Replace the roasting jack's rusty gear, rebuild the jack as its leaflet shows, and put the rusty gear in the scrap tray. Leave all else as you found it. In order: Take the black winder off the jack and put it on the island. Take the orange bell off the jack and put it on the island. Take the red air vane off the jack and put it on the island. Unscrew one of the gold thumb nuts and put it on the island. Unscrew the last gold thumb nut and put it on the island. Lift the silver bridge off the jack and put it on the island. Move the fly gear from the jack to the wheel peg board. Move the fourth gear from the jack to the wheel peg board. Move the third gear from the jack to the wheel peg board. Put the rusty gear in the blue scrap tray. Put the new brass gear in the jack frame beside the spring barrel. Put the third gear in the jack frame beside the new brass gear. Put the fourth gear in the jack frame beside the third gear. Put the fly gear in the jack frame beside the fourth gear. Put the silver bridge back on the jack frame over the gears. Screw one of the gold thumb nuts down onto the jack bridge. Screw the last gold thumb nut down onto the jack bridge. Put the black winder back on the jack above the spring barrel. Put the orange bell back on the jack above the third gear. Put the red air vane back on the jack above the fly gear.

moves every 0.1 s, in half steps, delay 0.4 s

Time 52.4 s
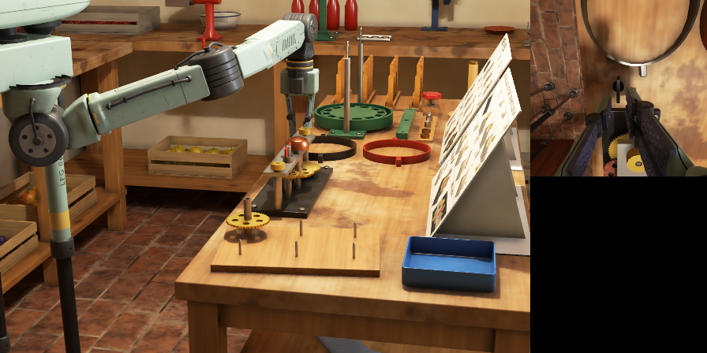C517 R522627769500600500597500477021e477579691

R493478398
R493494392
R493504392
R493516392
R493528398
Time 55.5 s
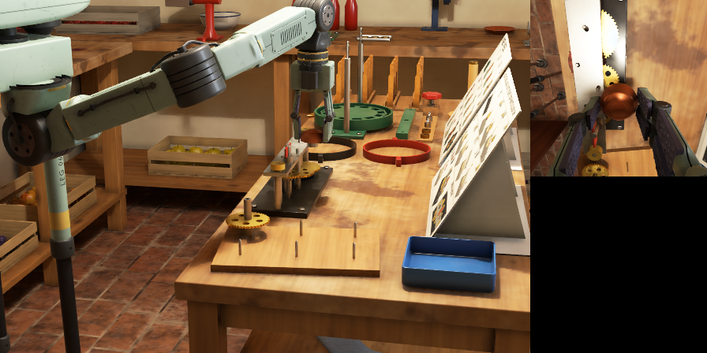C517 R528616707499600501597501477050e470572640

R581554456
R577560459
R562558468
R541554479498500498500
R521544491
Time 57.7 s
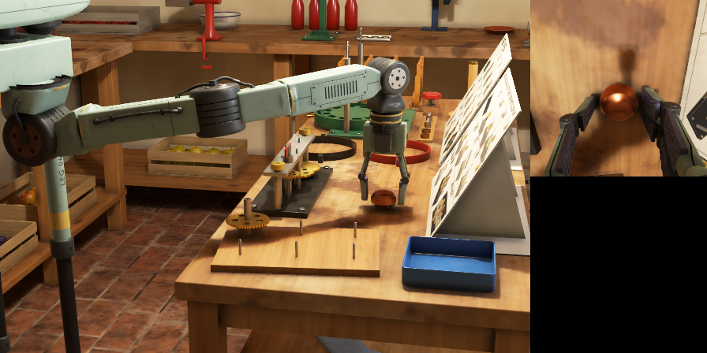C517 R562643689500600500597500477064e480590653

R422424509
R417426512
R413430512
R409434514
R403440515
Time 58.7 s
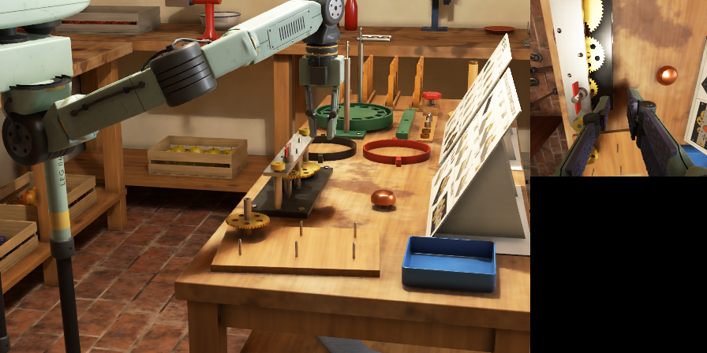C517 R528609695501600500597499477024e466570634

R492550501
R498544500
R500536500
R500526500
hold
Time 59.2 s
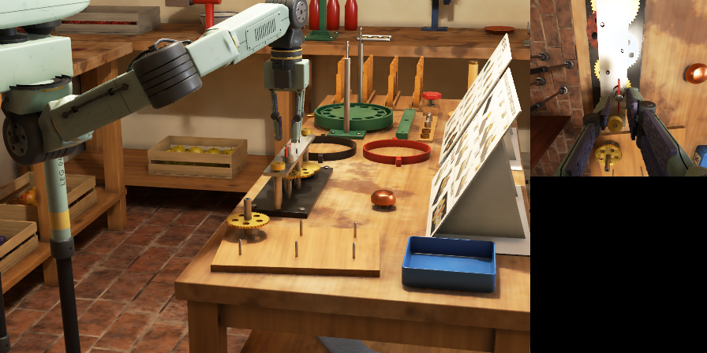C517 R513613697500600500597499477024e460568625

hold
hold
hold
R500500500500500500476
hold
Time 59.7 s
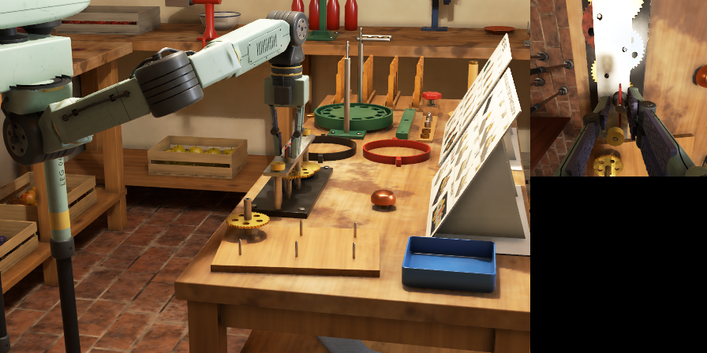C517 R512620697500600500597500477024e461572623

hold
hold
hold
hold
hold
hold
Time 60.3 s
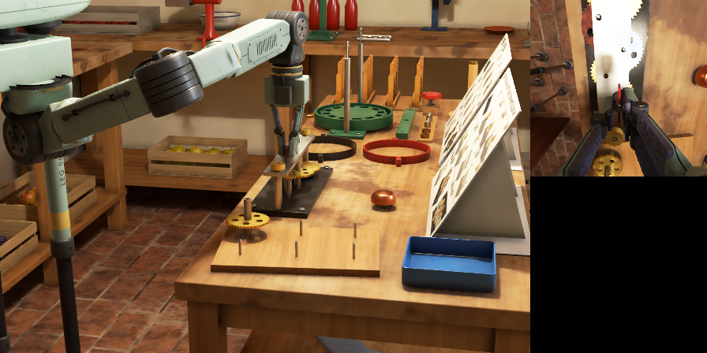C517 R513620697500600500597500477011e461572623

R498496500
R498474500
R500454494
R508464469
R520494443
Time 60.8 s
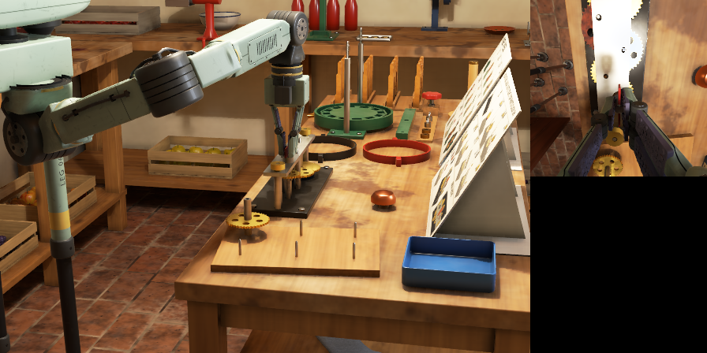C517 R513620697500600500597500477009e461572623

R527522422
R528538414
R528550416
R527560420
R521572430
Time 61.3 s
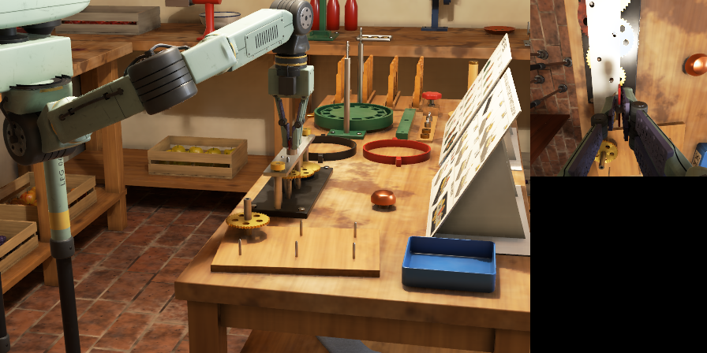C517 R515615688500600500597500477009e459570621

R518578443
R512574465
R505562484
R500542496
R500526500
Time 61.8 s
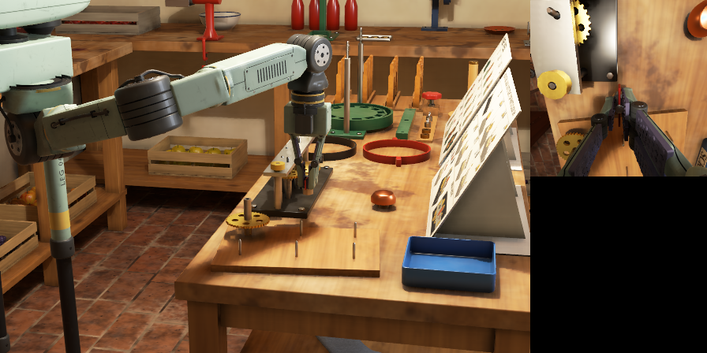C517 R522631667499600500597501477009e454579611

R500512500
hold
hold
R500500500500500500515
hold
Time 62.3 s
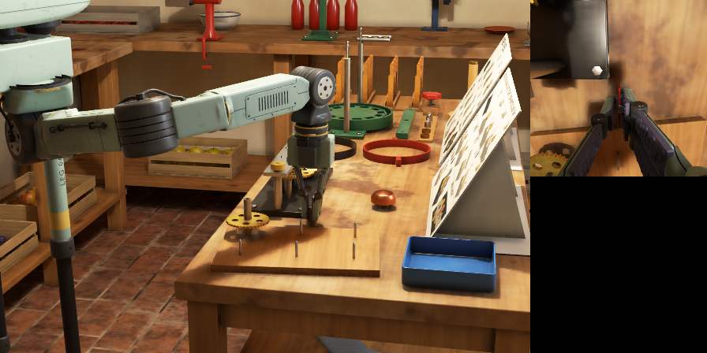C517 R523643664500600500597500477009e453587608

hold
hold
hold
hold
R500484500
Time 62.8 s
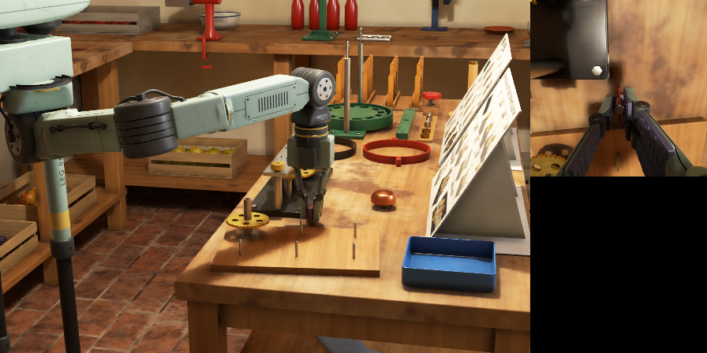C517 R523643664500600500597500477017e453587607

R500456500
R500442502500508500518
R498446502500520500500
R496456502500530500500
R494458506500536500500
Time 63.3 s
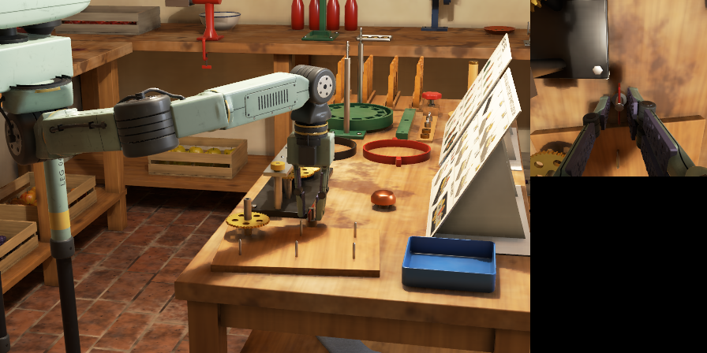C517 R523641664500600500597500477024e453586607

R493460509500536500500
R489464513500536500500
R487466515500536500500
R483468517500536500500
R481470521500536502500
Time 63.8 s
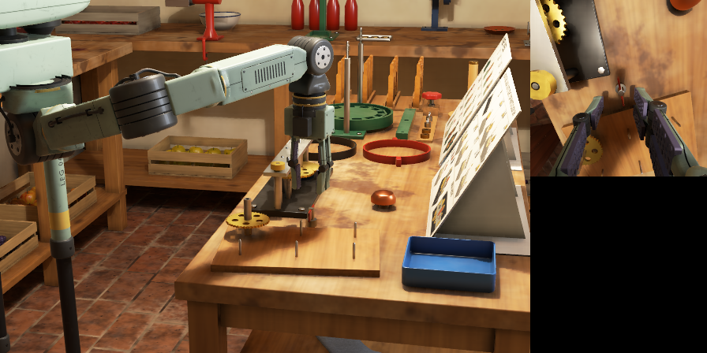C517 R522627665500600500589500455042e452578609

R480474523500534502500
R478478526500536500500
R474482526500536500500e494486502
R474486528502536500500e502502500
R474492530502536500500e504506500
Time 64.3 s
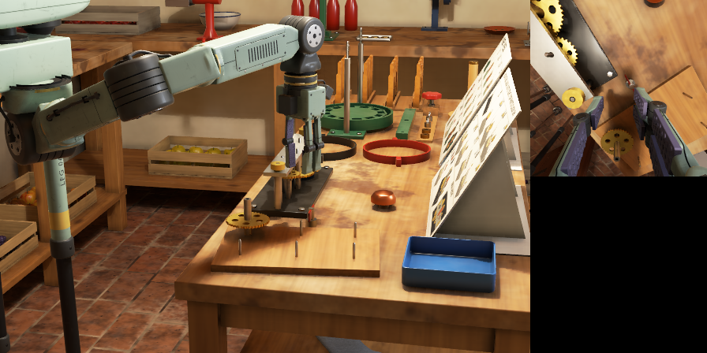C517 R518619670500600500569500428042e450571611

R474498528500534500500e500496504
R476502526500530502500
R481510519500526502500
R489520513500520500500e506512496
R494528506500512500500e511532491
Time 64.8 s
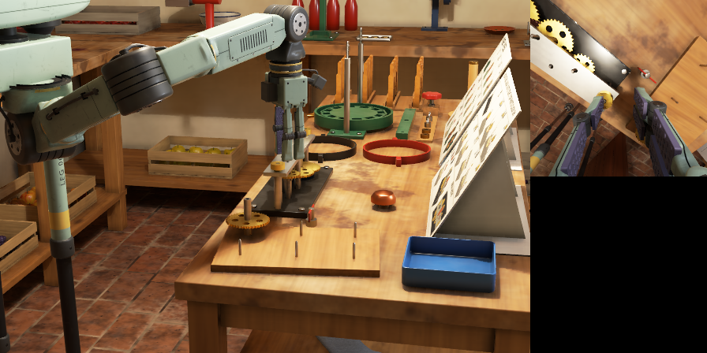C517 R511615677500600500541500409042e449568612

R498532502e511536491
R502526500e508524493
R500512500
hold
hold
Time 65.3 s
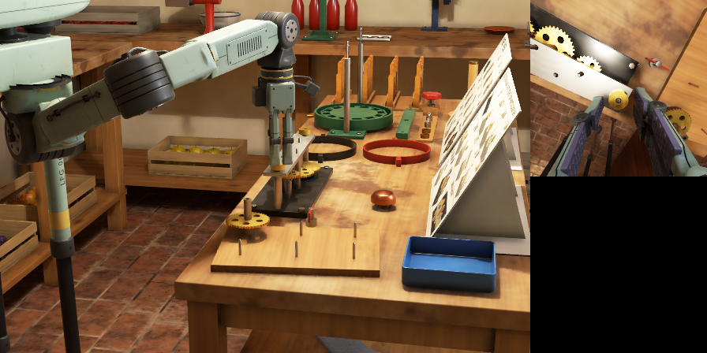C517 R507620681500600500523500403042e450570612

hold
R500500500500500500460
R500500500500500500460
R500500500500500500460
hold
hold
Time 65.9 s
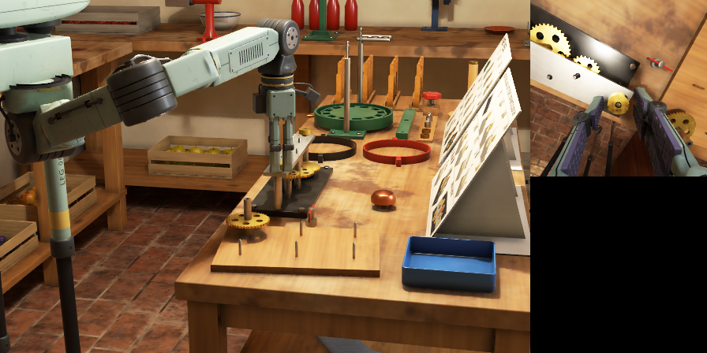C517 R507622681500600500524500403042e451573611

hold
hold
hold
R500500500500476500500
R500500500500432500500
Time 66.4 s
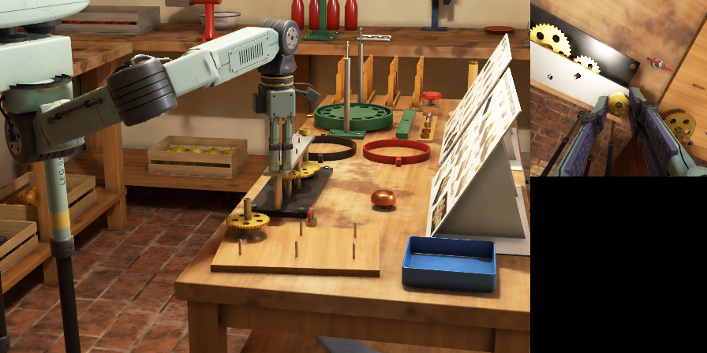C517 R507622681500600500524500403028e451573611

R502500500500402500500
R502500500500394500500
R500500500500390500500
R500500500500394500500e500506498
R500500500502392500500
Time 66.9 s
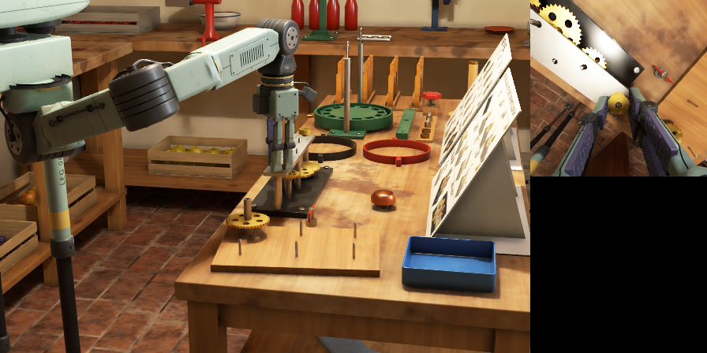C517 R507622681500600500553500415027e452575611

R500500500502390500500e498500498
R500500500500390500500e498494500
R500500500500392500500
R500500500500390500500e500500500
R500500500500392500500e498494500
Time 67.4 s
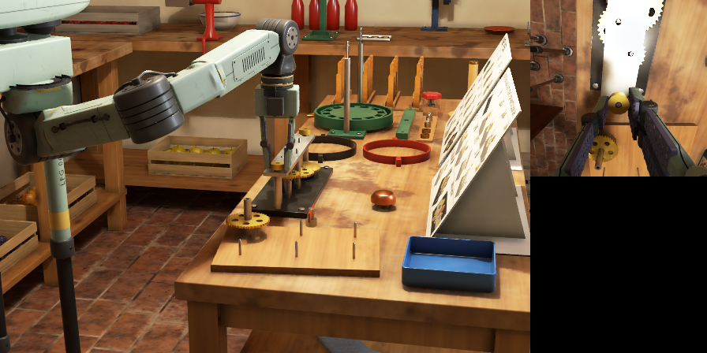C517 R507622681500600500600500499027e454580611

R500500500500392500500
R500500500500394500500e498496500
R500500500500392500500
R500500500500392500500e500500500
R500500500500392500500e496494498
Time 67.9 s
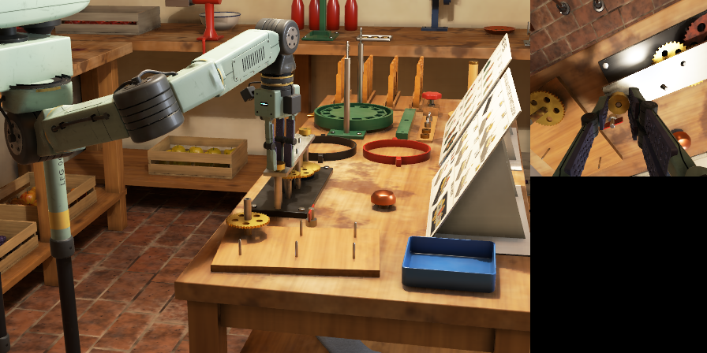C517 R508622681500600500553500585027e454580611

R500502500500392500500
R500502498500414500500
R500502498500460500500
hold
hold
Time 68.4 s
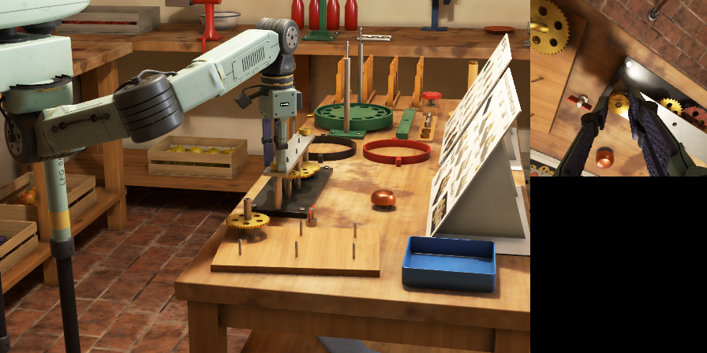C517 R508622681500600500458500591027e454580611

R500502500500500500515
R500502500500500500510
hold
hold
R500498500500508500500
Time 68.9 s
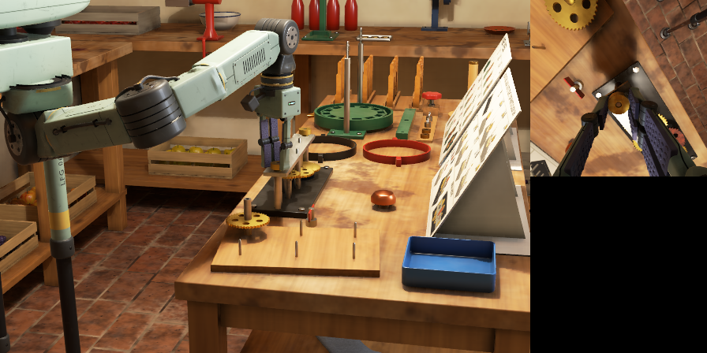C517 R507622681500600500434500575027e455582611

R500500500500546500500
R500500500500586500500
R500500500500606500500e486464501
R500500498500608500500
R500498498500610500500
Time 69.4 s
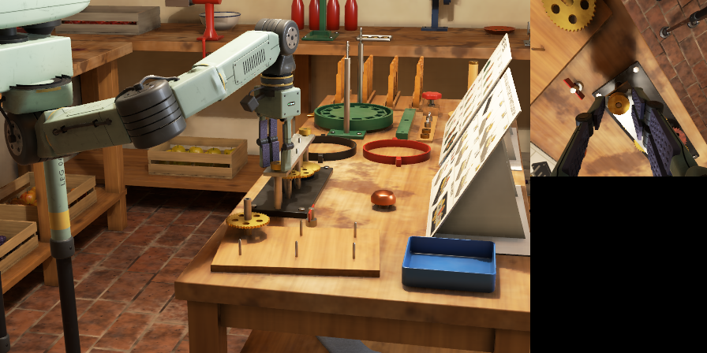C517 R507622681500600500439500579037e455582611

R500498500502610500500
R500500500500612500500e492480503
R500500500500610500500e498492502
R500500500500608500500e500502500
R500500500500610500500e500502500
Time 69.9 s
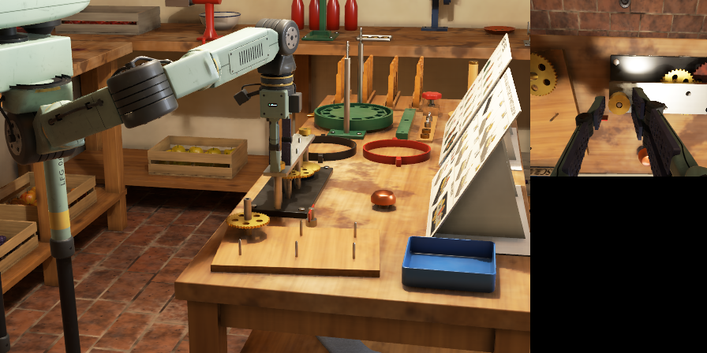C517 R507622681500600500532500595037e452574611

R500500500500610500500e498496500
R500500500500610500500e500500500
R500500500500610500500e500502498
R500500502500612500500e502508498
R500500500500612500500
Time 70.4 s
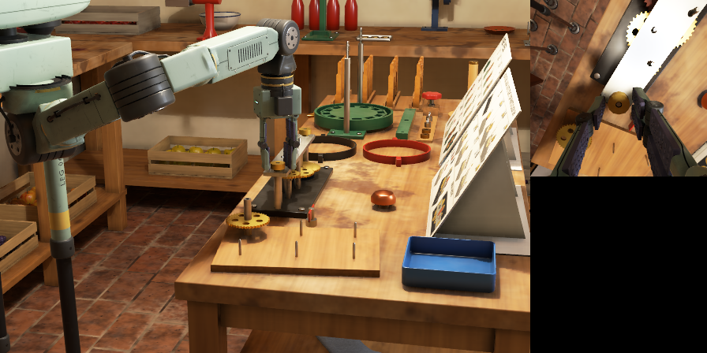C517 R508622681500600500598500522037e450571612

R500502500500612500500e500502498
R500500500500612500500e500500498
R500500502500610500500e504510498
R500500500500608500500
R500500500500610500500e498500498
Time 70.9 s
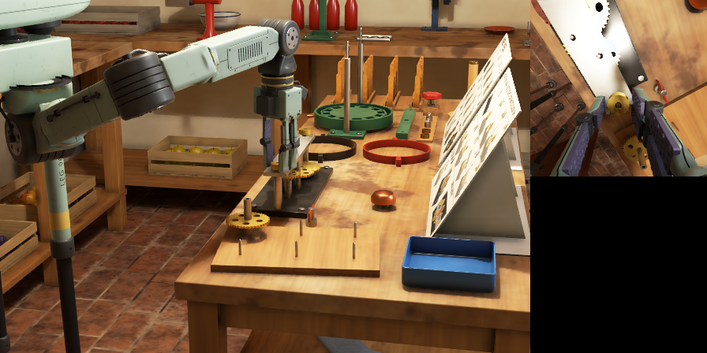C517 R508622681500600500569500427038e450571612

R500498500500612500500e500500500
R500500500500610500500e498494502
R500500500500612500500e500500500
R500500500500610500500e502502500
R500502500500612500500e504506500
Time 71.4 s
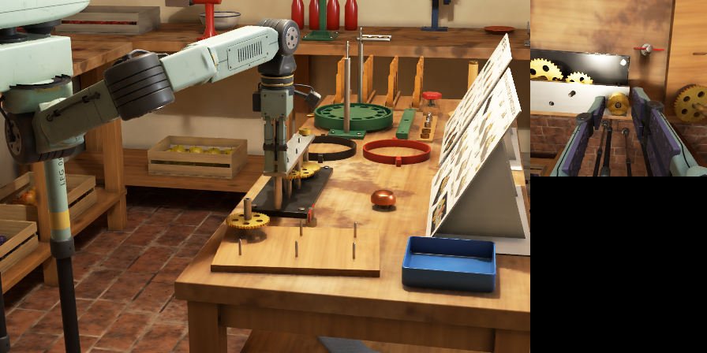C517 R507622681500600500474500403037e450571611

R500500500500610500500
R500500500500612500500e490476507
R500498498500604500500e492480507
R500500500500566500500
R500500500500524502500
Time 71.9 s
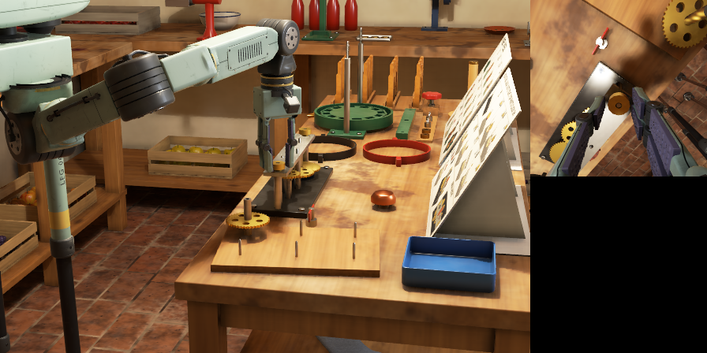C517 R507622681500600500404500472037e450571611

R500500500
R500500500500500500463
hold
hold
hold
